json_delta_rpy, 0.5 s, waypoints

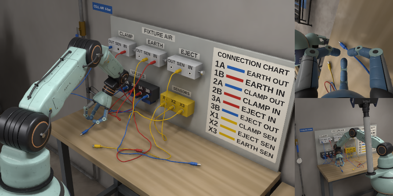R 409 270 56, -62 13 -77, 76 -15 -63, 20, tips 0 -18 133, 15 9 133, -16 9 133. Base. Camera -397 -860 880, 64 61 -46, 69 -72 0

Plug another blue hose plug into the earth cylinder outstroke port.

{"arm": {"position": {"x": -2.3, "y": 0.0, "z": -22.6}, "rotation": {"roll": -0.2, "pitch": 0.1, "yaw": 9.8}, "thumb": {"thumb_x": 0.0, "thumb_y": 0.0, "thumb_z": 0.1}, "index": {"index_x": 0.1, "index_y": 0.1, "index_z": 0.1}, "middle": {"middle_x": -0.2, "middle_y": 0.1, "middle_z": 0.1}}}
